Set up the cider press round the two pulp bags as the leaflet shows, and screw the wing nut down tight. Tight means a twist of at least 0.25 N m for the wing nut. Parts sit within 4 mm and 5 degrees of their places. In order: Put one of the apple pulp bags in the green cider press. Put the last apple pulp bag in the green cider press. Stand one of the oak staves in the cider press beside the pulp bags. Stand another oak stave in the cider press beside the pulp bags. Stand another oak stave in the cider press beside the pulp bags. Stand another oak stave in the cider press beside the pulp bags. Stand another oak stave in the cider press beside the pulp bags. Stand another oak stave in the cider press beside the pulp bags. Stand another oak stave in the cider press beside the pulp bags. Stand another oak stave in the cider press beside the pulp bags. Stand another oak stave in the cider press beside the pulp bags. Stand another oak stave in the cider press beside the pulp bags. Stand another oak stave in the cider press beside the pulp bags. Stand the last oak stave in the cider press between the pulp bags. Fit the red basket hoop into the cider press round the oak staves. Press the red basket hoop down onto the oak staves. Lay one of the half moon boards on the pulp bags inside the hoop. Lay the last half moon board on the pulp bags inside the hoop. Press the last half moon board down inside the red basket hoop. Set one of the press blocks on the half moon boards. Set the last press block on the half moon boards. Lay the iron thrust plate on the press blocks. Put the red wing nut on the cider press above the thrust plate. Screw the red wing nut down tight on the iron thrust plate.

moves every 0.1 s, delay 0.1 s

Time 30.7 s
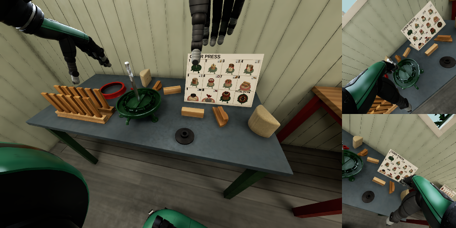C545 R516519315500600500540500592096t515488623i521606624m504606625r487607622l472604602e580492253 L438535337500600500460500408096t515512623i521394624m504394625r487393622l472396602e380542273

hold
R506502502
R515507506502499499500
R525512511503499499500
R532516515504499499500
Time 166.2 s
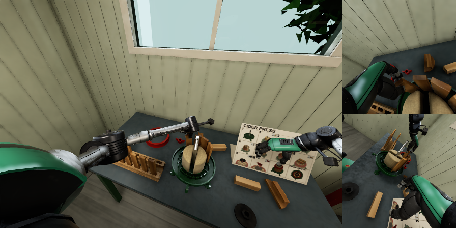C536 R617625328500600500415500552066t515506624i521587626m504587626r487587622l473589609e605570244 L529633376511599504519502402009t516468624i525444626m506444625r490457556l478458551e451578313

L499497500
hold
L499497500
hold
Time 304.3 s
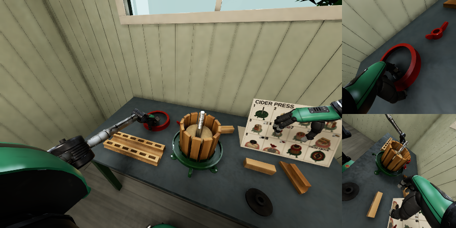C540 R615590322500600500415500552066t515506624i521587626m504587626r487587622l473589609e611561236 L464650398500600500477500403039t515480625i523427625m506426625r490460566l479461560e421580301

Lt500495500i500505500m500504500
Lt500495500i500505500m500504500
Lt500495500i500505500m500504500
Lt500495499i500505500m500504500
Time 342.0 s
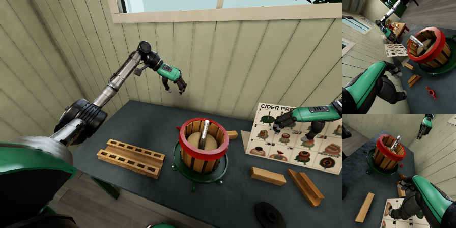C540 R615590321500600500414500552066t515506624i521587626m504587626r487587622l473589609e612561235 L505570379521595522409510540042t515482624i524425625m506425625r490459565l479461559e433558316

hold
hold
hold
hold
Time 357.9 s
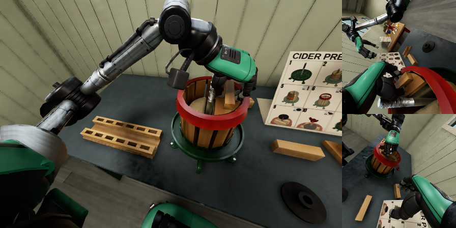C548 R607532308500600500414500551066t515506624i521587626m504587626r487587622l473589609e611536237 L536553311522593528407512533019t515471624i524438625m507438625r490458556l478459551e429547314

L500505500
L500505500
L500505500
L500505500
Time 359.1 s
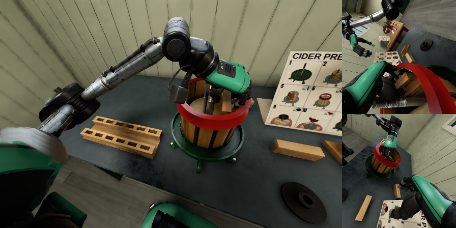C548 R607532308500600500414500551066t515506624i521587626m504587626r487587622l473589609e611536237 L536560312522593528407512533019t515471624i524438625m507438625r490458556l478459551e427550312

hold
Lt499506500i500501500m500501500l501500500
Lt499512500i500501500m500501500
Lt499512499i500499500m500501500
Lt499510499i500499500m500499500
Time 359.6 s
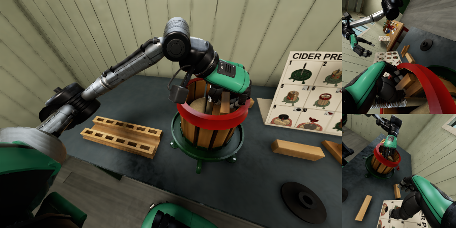C548 R607532308500600500414500551066t515506624i521587626m504587626r487587622l473589609e611536237 L536559311522593528407512533025t515479624i524438625m507439625r490458556l479459551e427550312

Lt499505499m500499500
Lt499499500
Lt500494501
hold
Lt499494502
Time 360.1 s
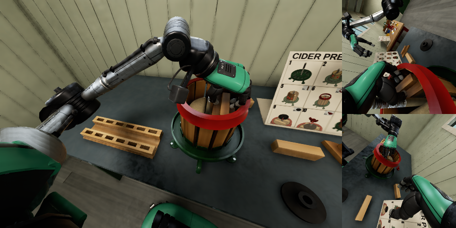C548 R607532308500600500414500551066t515506624i521587626m504587626r487587622l473589609e611536237 L536559311522593529406512533029t515481624i524438625m507438625r490458556l479459551e427550312

Lt499496501
Lt499499500
Lt500501499
Lt500502499
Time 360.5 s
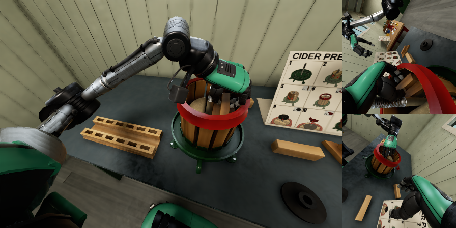C548 R607532308500600500414500551066t515506624i521587626m504587626r487587622l473589609e611536237 L536559312522593528407512533023t515476625i524438625m507438625r490458556l479459551e427550312

L500498499
L499496499
L499492499
L498489498
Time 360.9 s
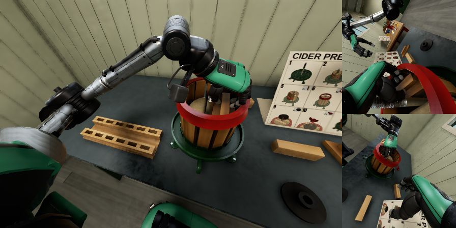C548 R607532308500600500414500551066t515506624i521587626m504587626r487587622l473589609e611536237 L536559311522593528407512533025t515477624i524438625m507438625r490458556l479459551e427550312

L497485497t500501500
L497481496
L497475496
L497470495
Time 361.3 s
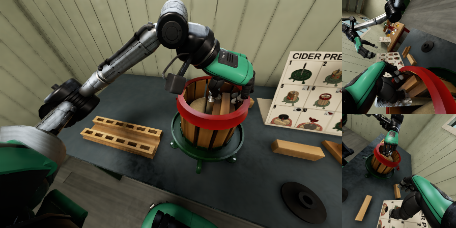C548 R607532308500600500414500551066t515506624i521587626m504587626r487587622l473589609e611536237 L535552310523593529407512533026t514478624i524438625m507438625r490458556l479459551e428548313

L498464495
L497461496e509478505
L493464502498499501500
L488471508496498503500
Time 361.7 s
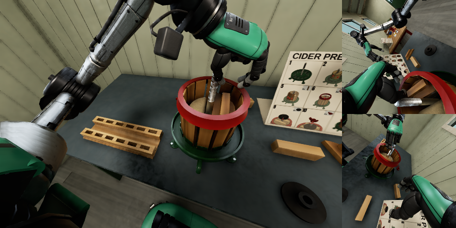C548 R607532308500600500414500551066t515506624i521587626m504587626r487587622l473589609e611536237 L534538309522593528407512533026t514478624i524438625m507438625r490458556l479459551e432540315

L481480518493497504500
L476487526491496506500
L474492530490496507500
L473494532490496507500
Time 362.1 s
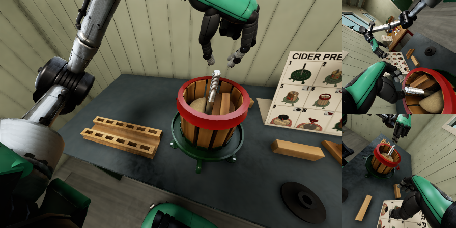C548 R607533308500600500414500551066t515506624i521587626m504587626r487587622l473589609e611536237 L526528316516597520405510528026t514478624i524438625m507438625r490458556l479459551e431535316

L472495533490495507500
L471495533490495507500
L474499534492495506500
L479503535495494505500
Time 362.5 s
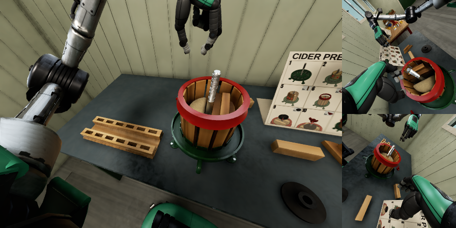C548 R607533308500600500414500551066t515506624i521587626m504587626r487587622l473589609e611536237 L513526329505600505402503521026t514478624i524438625m507438625r490458556l479459551e429533315

L483508537497493503500e496496499
L485511538499493501500
L485513538501493500500
L486513538501493500500
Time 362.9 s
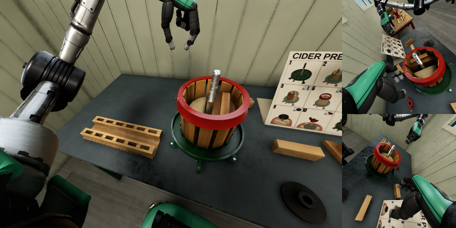C548 R607532308500600500414500551066t515506624i521587626m504587626r487587622l473589609e611536237 L505529345500600499401500511026t514478624i524438625m507438625r490458556l479459551e427532315

L487513539501493500500
L489512537501493500500
L491509528501495501500
L494505518501497501500
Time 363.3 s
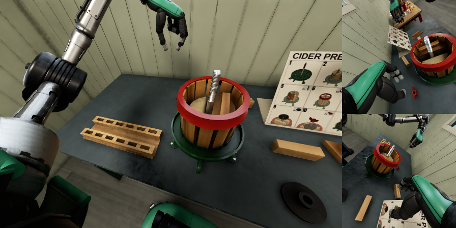C548 R607532308500600500414500551066t515506624i521587626m504587626r487587622l473589609e612536237 L500535362500600499400500501026t514478624i524438625m507438625r490458556l479459551e428532315

L497501509
L499500502
hold
hold
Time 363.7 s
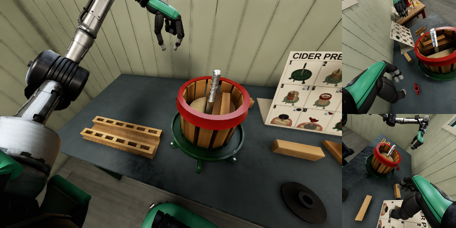C548 R607532308500600500414500551066t515506624i521587626m504587626r487587622l473589609e611536237 L498536367500600500400500498026t514478624i524438625m507438625r490458556l479459551e430532315

hold
Rt500498500i501503500m500501499r500499500
Rt500493500i501509500m500506500r501484496l501493501
Rt500486500i502512500m501513500r502461479l504467496
Rt500484498i502515498m502516500r502459459l506452476
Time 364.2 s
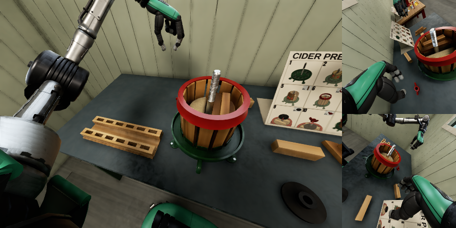C548 R607532308500600500414500551075t515502625i522593626m504591626r488576619l473583610e611536237 L498537367500600500400500498026t514478624i524438625m507438625r490458556l479459551e430532315

Rt500489498m502513499r501472455l505462455
Rr501492470l501485457
Rr501499486l499501477
Rm500501500l500501494
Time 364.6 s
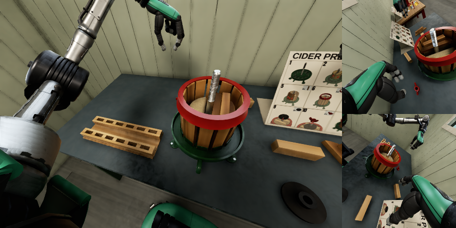C548 R607532308500600500414500551096t515488623i523605624m506606625r490540571l478538564e611536237 L498536367500600500400500498026t514478624i524438625m507438625r490458556l479459551e430532315

Rr500500497l501500497
hold
R500500499t500507501i500494501m500497500
R502503498501504500500t500513501i500488501m500491500e505501490
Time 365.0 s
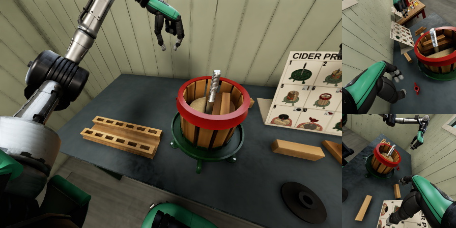C548 R607532308500600500414500551096t515488623i523605624m506607625r490540566l479539560e611536237 L498536367500600500400500498026t514478624i524438625m507438625r490458556l479459551e430532315

R504506497501509501500t500516501i500484501m500487500e510503481
R507509494502513502500t500514500i500487500m500487500
R509513494502516503500t500513500i500487500m500487500
R509512494502517503500t500514500i500487500m500488500
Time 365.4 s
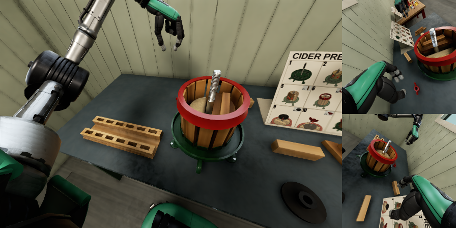C548 R610536306499600502423497563068t515506624i523587625m506592625r490540566l479539560e615538230 L498537367500600500400500498026t514478624i524438625m507438625r490458556l479459551e430532315

R508513494502517503500t500507500i500494500m500488500
R508513493502517503500t500504500i500495500m500490500
R509513493502517502500t500503500m500495500
R510513493502517502500t500501500i500499500m500499500
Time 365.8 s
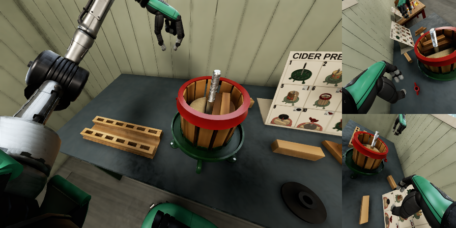C548 R613542304495600506442492581046t515516624i523577625m506577625r490540566l479539560e618544219 L498536367500600500400500498026t514478624i524438625m507438625r490458556l479459551e430532315

R510514493502518503500t501515498i500492499m500494499r500500498l500501498
R509513493503518503500t500501500i500499500m500499500r500500499l500501500
R509513493503517502500t501513497i500493499m500492498r500500498l500500499
R509513492502517502500t499494501i500503501m500502501r500500501l500499501
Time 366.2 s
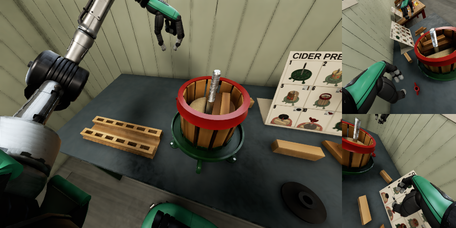C548 R617548301494599511466487593035t515523624i523573625m506574625r490540565l479540559e620547206 L498537367500600500400500498026t514478624i524438625m507438625r490458556l479459551e430532315

R509513493502517503500
R509513493502517503500
R509513493502517503500
R509513493502517502500
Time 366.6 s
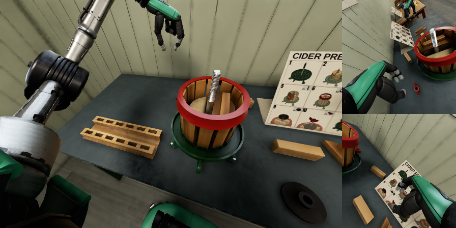C548 R621554298494599516492484598041t515519624i523575626m506575626r490540566l478539559e620545192 L498537367500600500400500498026t514478624i524438625m507438625r490458556l479459551e430532315

R508513493502518502500
R508513493502518503500
R508513493502517503500
R508513494502517502500
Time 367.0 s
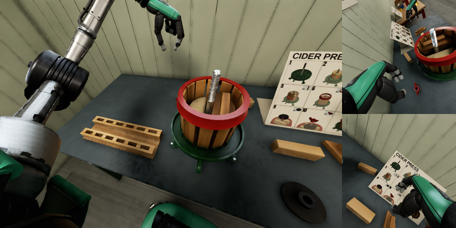C548 R625559295494598520519481596041t515519624i523575626m506575626r490540566l478539560e619536180 L498536367500600500400500498026t514478624i524438625m507438625r490458556l479459551e430532315

R508513494502517502500
R508513494502517502500
R508513494502517503500
R509513494502517503500
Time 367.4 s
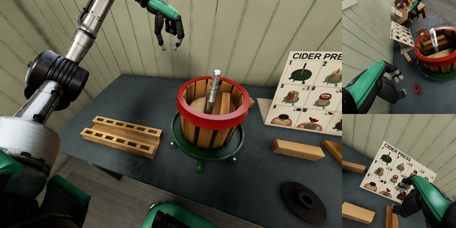C548 R629565293497597524544479587041t515519624i523575626m506575626r490540566l478539560e617526175 L498537367500600500400500498026t514478624i524438625m507438625r490458556l479459551e430532315

R509513493502518502500
R508513493502518502500
R508513493502518503500
R507514494502517503500
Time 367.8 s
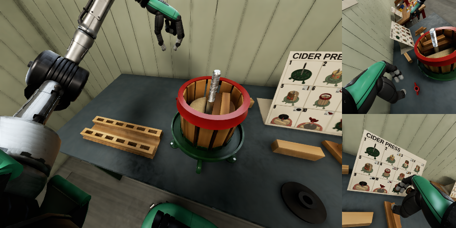C548 R633571290500596528566479572041t515519624i523575626m506575626r490540566l478539560e616523173 L498536367500600500400500498026t514478624i524438625m507438625r490458556l479459551e430532315

R508513494502517502500
R509513494502518502500
R508513494502518502500
R508514494502517502500
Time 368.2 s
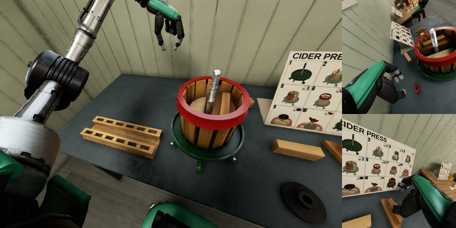C548 R636577287504595531583480551041t515519624i523575626m506575626r490540566l478539560e617525174 L498536367500600500400500498026t514478624i524438625m507438625r490458556l479459551e430532315

R509513494502517502500
R509513494502518503500
R508514494502518503500
R507514494502517502500
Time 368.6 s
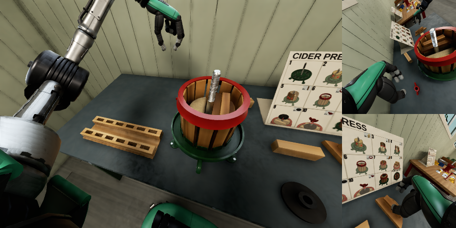C548 R640583285509594532595482527041t515519624i523575626m506575626r490540566l478539560e618532177 L498536367500600500400500498026t514478624i524438625m507438625r490458556l479459551e430532315

R508514494501517502500
R508513494501517502500
R508513495502517502500
R506510496502514502500
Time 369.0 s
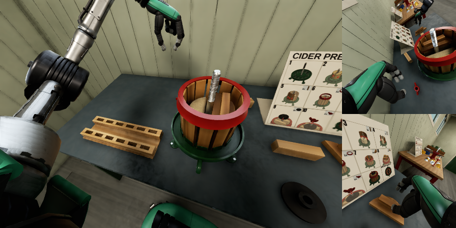C548 R644589282514594532599485501041t515519624i523575626m506575626r490540566l478539560e619541181 L498536367500600500400500498026t514478624i524438625m507438625r490458556l479459551e430532315

R504506497501509501500
R502503498500504501500
hold
hold
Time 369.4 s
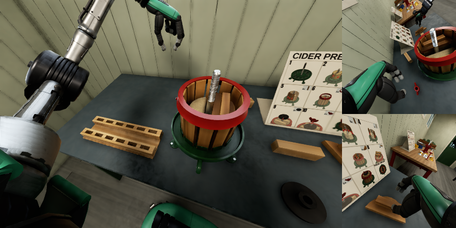C548 R646592281516594531599487489041t515519624i523575626m506575626r490540566l478539560e619546183 L498536367500600500400500498026t514478624i524438625m507438625r490458556l479459551e430532315

R500499500
R500500500
R501505500
R501512499
R501519499
R500523499
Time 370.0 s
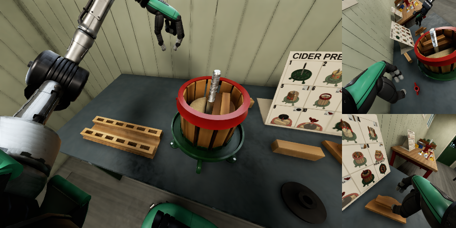C548 R646595281516594531599487489041t515519624i523575626m506575626r490540566l478539560e618547183 L498536367500600500400500498026t514478624i524438625m507438625r490458556l479459551e430532315

R500523499
R500520499
R500515500
R500510500
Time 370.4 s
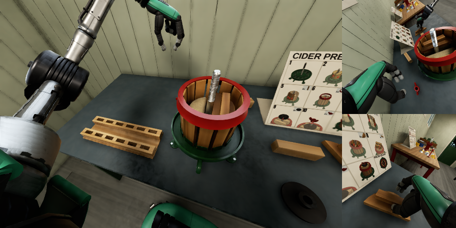C548 R646604281516594531599487489041t515519624i523575626m506575626r490540566l478539560e618550184 L498536367500600500400500498026t514478624i524438625m507438625r490458556l479459551e430532315

R500506499
R500503500
R500501500
hold
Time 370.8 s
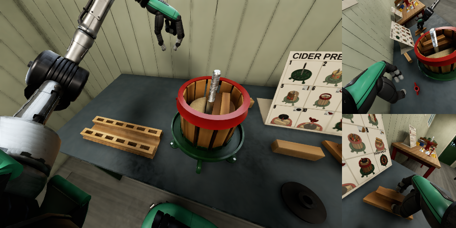C548 R646607281516594531599487489041t515519624i523575626m506575626r490540566l478539560e617551184 L498536367500600500400500498026t514478624i524438625m507438625r490458556l479459551e430532315

hold
Rt500506500i500494500m500495500
hold
Ri500494500m500494500
Rt500505500i500494500m500494500
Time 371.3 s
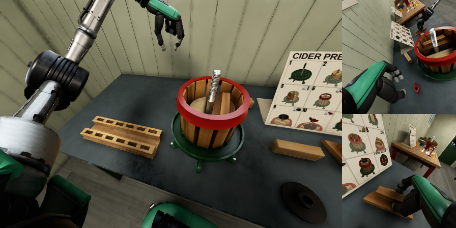C548 R646608281516594531599487489032t515524624i523570626m506571626r490540566l478539560e617551184 L498537367500600500400500498026t514478624i524438625m507438625r490458556l479459551e430532315

Rt500504500i500494500m500494500
Rt500504500i500493500m500494500
Rt500499500i500493500m500494500
Rt500499500i500498500m500494500
